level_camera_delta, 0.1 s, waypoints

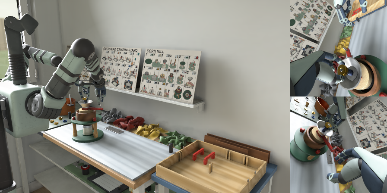R -261 374 1350, 0 100 0, 2 0 100, 39, tips 13 13 105, 20 65 106, 5 65 105, -8 34 55. L -378 387 1481, 0 100 0, -98 0 -21, 7, tips 1 -25 104, 24 -53 106, 6 -37 58, -8 -35 52. Base. Camera 657, 0 25 97, 100 1 0

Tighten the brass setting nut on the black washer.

R501500500500500500499t500500500i500500500m500499500r500500499 L500500500500500500496t496499500i503501500m500500499r500500500 B500500500
